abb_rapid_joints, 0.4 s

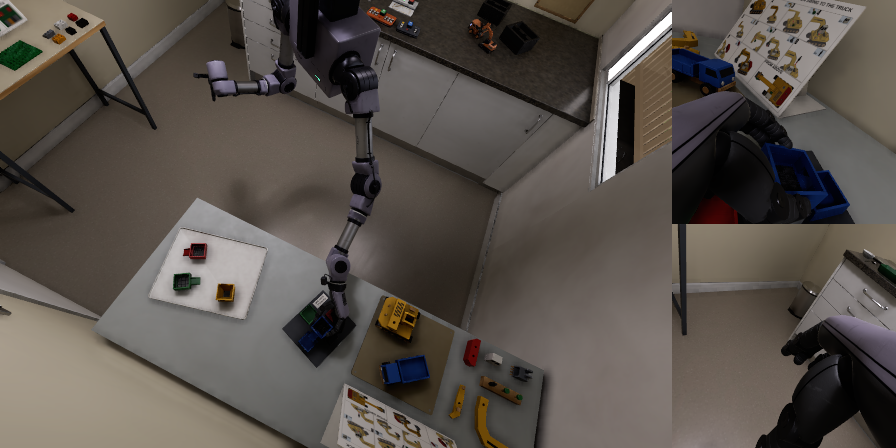R joints -3 2 114 -40 -115 104, 332 -392 90, 15 -8 -99, -45 -89 0, 96, tips 15 -12 123, 26 105 124, 5 106 125, -16 106 122, -40 102 103. L joints 10 42 46 -28 -22 147, 497 774 75, 78 17 -60, 17 -98 -5, 49, tips 16 -13 124, 23 -78 125, 5 -77 125, -12 -43 56, -28 -40 51. Torso joints 602. Base. Camera 689 832 1252, -35 -28 -90, -81 57 14
T_ROB_R: MoveAbsJ [-3.2,1.7,114.1,-39.7,-115.2,103.7], vmax, fine, tool0;
T_ROB_R: g_MoveTo 96.0;
T_ROB_R: Set_thumb [15.0,-12.1,123.1];
T_ROB_R: Set_index [25.9,105.4,124.4];
T_ROB_R: Set_middle [5.0,106.3,125.3];
T_ROB_R: Set_ring [-16.1,106.2,121.7];
T_ROB_R: Set_little [-39.7,102.0,103.2];
T_ROB_L: MoveAbsJ [9.9,42.1,46.3,-28.2,-22.4,147.1], vmax, fine, tool0;
T_ROB_L: g_MoveTo 49.3;
T_ROB_L: Set_thumb [15.6,-13.1,124.5];
T_ROB_L: Set_index [23.3,-77.5,125.3];
T_ROB_L: Set_middle [5.0,-77.1,124.9];
T_ROB_L: Set_ring [-11.8,-43.2,55.5];
T_ROB_L: Set_little [-27.8,-40.4,51.0];
Set_torso [601.9];
Set_base [0.0,0.0,0.0];

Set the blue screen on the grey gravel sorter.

T_ROB_R: MoveAbsJ [-3.1,1.7,114.1,-39.6,-115.2,103.7], vmax, fine, tool0;
T_ROB_L: MoveAbsJ [10.5,41.6,43.2,-32.2,-19.7,151.9], vmax, fine, tool0;
T_ROB_L: g_MoveTo 34.8;
T_ROB_L: Set_thumb [20.4,-58.9,109.1];
T_ROB_L: Set_index [21.2,-52.4,119.2];
T_ROB_L: Set_middle [5.0,-54.2,117.0];
T_ROB_L: Set_ring [-11.7,-43.2,55.5];
T_ROB_L: Set_little [-27.6,-40.5,51.0];
